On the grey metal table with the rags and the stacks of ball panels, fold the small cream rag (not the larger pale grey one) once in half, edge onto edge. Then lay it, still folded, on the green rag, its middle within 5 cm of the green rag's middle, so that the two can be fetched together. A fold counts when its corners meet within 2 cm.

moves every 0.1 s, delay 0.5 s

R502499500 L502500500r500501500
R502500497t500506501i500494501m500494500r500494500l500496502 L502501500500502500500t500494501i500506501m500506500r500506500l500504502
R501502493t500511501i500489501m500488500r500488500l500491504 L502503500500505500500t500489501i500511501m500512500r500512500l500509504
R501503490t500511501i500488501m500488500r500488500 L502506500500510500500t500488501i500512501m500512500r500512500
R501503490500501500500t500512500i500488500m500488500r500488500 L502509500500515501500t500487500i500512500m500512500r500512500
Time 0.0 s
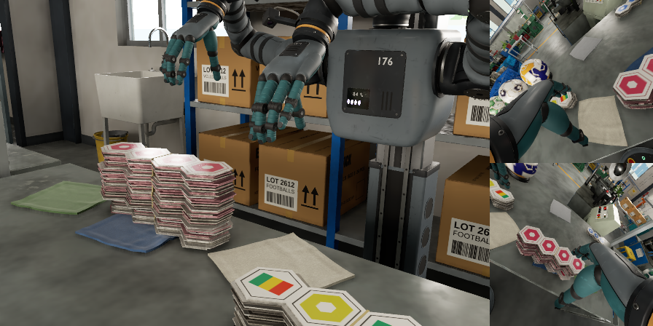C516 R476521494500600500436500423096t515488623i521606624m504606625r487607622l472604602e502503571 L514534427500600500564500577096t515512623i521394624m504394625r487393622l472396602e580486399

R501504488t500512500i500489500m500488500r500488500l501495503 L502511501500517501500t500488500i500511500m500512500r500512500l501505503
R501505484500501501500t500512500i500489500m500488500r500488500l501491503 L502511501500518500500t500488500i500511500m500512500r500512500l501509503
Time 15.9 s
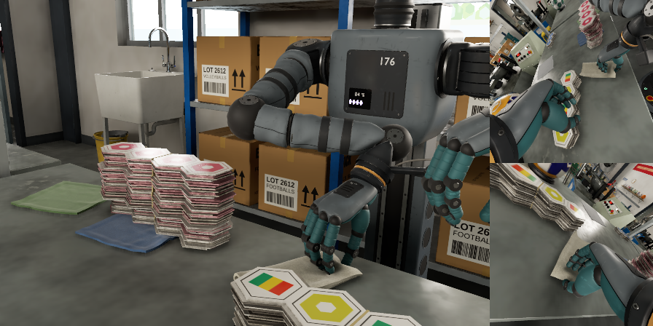C516 R538588417489599492417486446026t514525624i521566626m504567625r488567622l472569609e503536459 L564547370499600500597501474024t515472624i521434625m504434625r487434622l472432610e640514395

Rt500507500i500494500m500495500r500494500l500494500
Rt500508499i500493499m500495500r500494500l500494500
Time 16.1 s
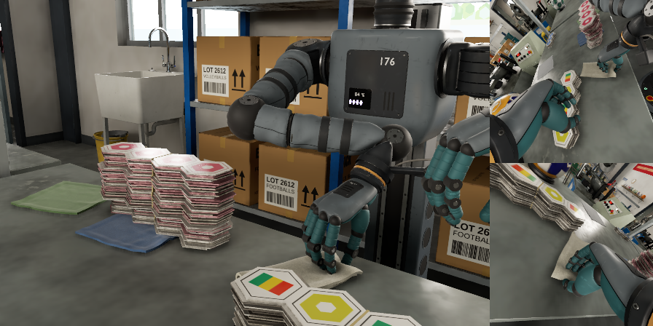C516 R538588417489599492417486446021t515527624i521561626m504563625r488564622l472566609e503536459 L564547370499600500597501474024t515472624i521434625m504434625r487434622l472432610e640514395

Rt500507499i500492498m500495500r500494499l500494500
Rt500504499i500496499m500494500r500494499l501494500
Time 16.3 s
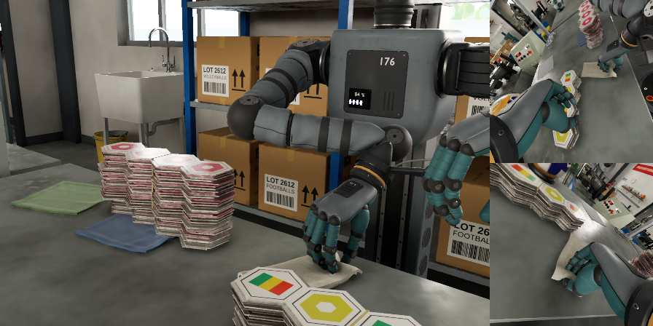C516 R538588417489599492417486446017t515528624i521559625m504561625r488561622l472564609e503536459 L564547370499600500597501474024t515472624i521434625m504434625r487434622l472432610e640514395

Rm500496499l501495500
Rt502521494i499489496m500495497
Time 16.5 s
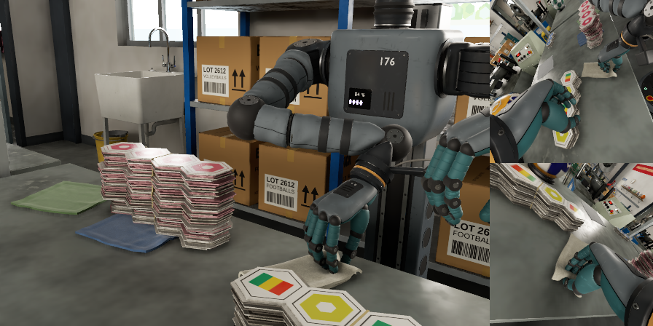C516 R538588417489599492417486446013t515529625i521557626m504558625r487557622l472560609e503536459 L564547371499600500597501474024t515472624i521434625m504434625r487434622l472432610e640514395

Rt504535486i498481492m501492495
Rt506545478i497476488m501489494
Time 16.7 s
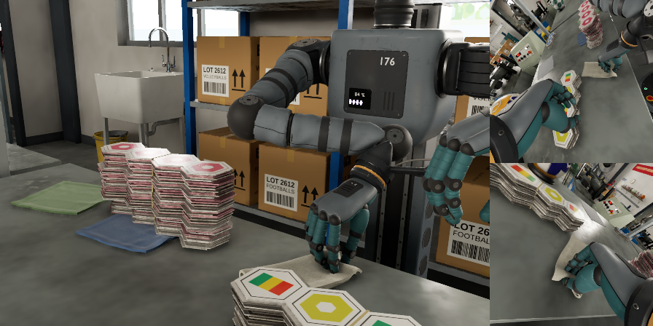C516 R538588417489599492417486446011t515529626i521555627m504556626r487553622l472556609e503536459 L564546371499600500597501474024t515472624i521434625m504434625r487434622l472432610e640514395

R500501502
R498493501
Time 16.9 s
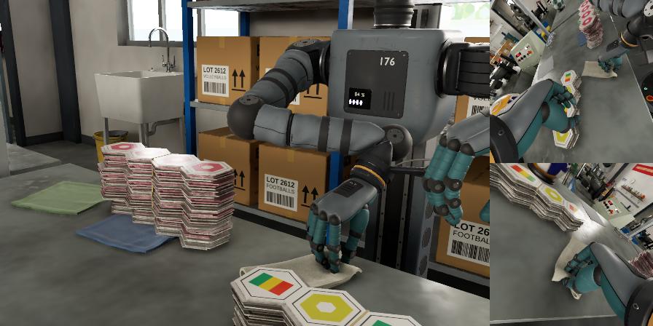C516 R538588417489599492417486446011t515529626i522554627m504555626r487551622l472553609e503536459 L564547370499600500597501474024t515472624i521434625m504434625r487434622l472432610e640514395

R496484500i498477489
R494476498m500488494e494480497
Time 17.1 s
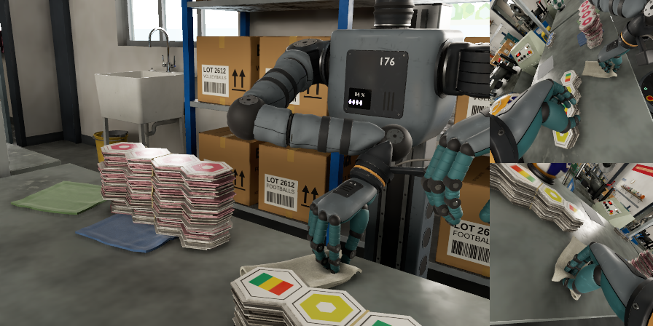C516 R537588417488599492417486446011t515528626i522554627m504554626r487548621l473550610e503536459 L564547370499600500597501474024t515472624i521434625m504434625r487434622l472432610e640514395

R493473498t507540480e493473496
R494476498i498476488e493477498
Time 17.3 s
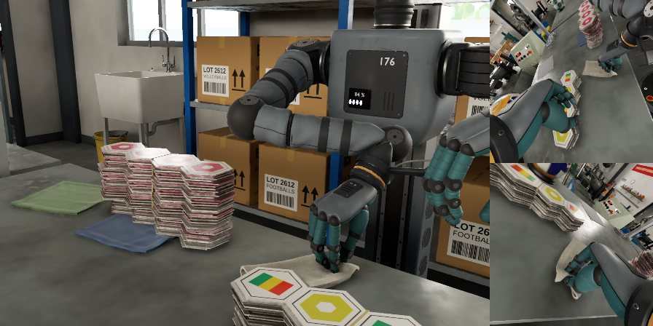C516 R537588417488599492417486446004t513534624i520552626m504553625r487548621l473549609e503536459 L564547370499600500597501474024t515472624i521434625m504434625r487434622l472432610e640514395

R495481499i498475488m501487494e496484499
R497489500e497491500
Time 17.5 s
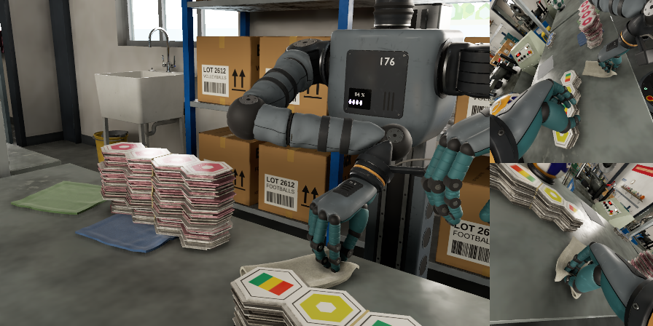C516 R537587417488599492417486446003t514534624i522552626m505554626r487548621l473549609e502536459 L564547370499600500597501474024t515472624i521434625m504434625r487434622l472432610e640514395

Rt507540480
Rt507540479i497474487m503487494
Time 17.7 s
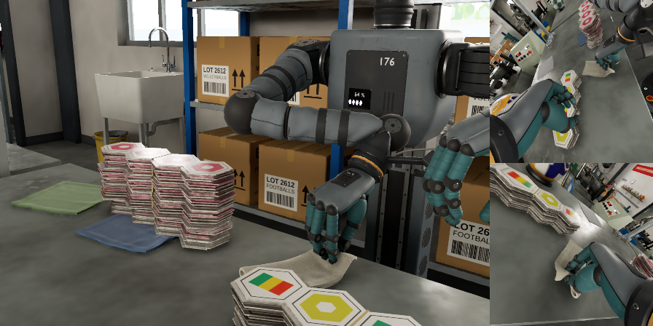C516 R536583416488599492417486446003t513535624i521553626m505554626r487548621l473549609e501532459 L563547370499600500597501474024t515472624i521434625m504434625r487434622l472432610e640514395

Rt507540479
hold
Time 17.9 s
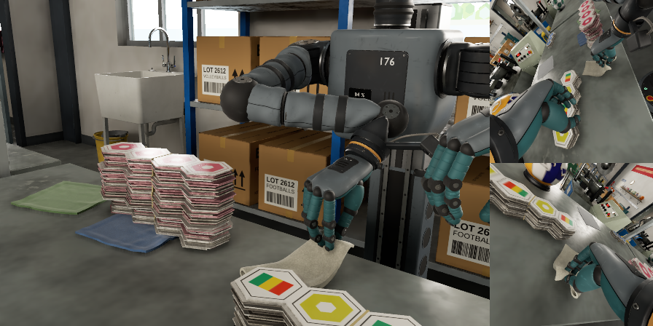C516 R534576415488599492417486446003t513535624i521553626m503554626r487548621l473549609e499526458 L564547370499600500597501474024t515472624i521434625m504434625r487434622l472432610e640514395

Rt507541479
R500497501
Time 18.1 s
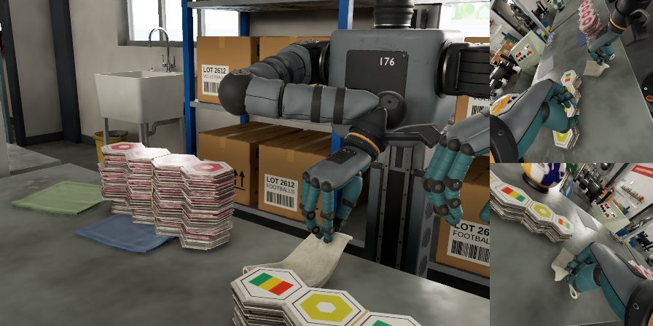C516 R534574415488599492417486446002t513536624i521553626m502553626r487548621l473549609e499524458 L564547370499600500597501474024t515472624i521434625m504434625r487434622l472432610e640514395

R498488500e499489499
R495477498e497475499
R492465497e495460501 Le498502499
R489456496e495449505
